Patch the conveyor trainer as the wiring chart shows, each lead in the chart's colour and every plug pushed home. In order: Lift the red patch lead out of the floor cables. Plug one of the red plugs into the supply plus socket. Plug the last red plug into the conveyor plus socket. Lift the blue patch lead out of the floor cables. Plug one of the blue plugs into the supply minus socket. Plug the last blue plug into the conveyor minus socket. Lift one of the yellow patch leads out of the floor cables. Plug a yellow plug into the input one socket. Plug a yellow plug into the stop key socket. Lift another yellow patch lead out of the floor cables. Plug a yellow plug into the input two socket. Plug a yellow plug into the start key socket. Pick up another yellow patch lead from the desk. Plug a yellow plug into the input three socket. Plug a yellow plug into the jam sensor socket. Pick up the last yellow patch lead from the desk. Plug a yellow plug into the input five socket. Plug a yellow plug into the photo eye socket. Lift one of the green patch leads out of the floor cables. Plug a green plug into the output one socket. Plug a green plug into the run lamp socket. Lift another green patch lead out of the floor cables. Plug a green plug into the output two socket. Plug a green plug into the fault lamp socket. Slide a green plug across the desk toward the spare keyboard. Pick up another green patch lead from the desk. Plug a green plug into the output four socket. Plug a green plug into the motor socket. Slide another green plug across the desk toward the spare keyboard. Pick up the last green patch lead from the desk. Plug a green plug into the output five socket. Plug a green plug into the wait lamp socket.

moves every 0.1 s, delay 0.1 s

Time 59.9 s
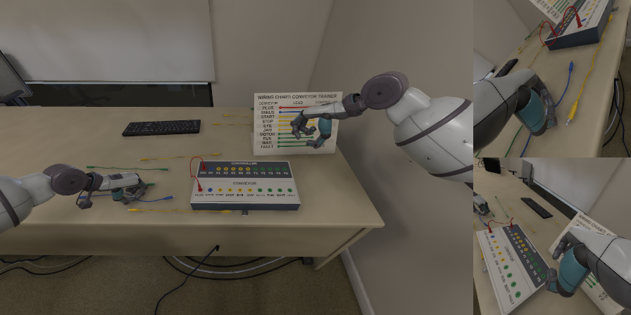C545 R556599368479597485444500583012t524535633i526581635m508554593e648582268 L396657348500600500434500425000t524453634i528436636m508446593e329561237 E500545

Lt501495497i501505497m501501496
hold
Lm500500496
L500501500m500500496
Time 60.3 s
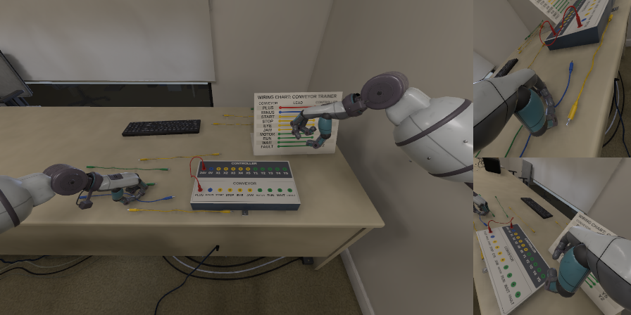C545 R556599367479597485444500583012t524535633i526581635m508554593e648582268 L396657348500600500434500425000t524453634i529437635m509446588e329561237 E500545

L500500500m500500496
L500498500m500500496
L500493500m500500496
L500488500m500500496
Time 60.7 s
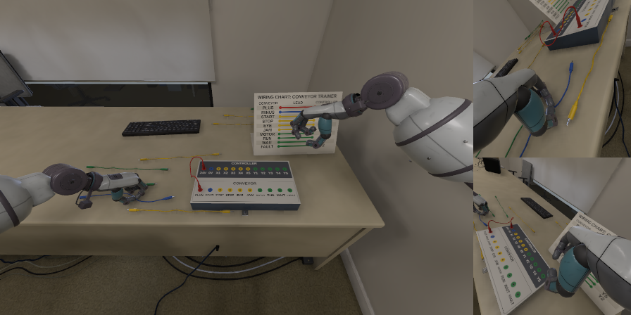C545 R556600367479597485444500583012t524535633i526581635m508554593e648582268 L396656348500600500434500425000t524453634i529437635m509446584e329561237 E500545

L500482500
L501476500m500499498
L501469500m500499498
L500463501500499500500m500498498
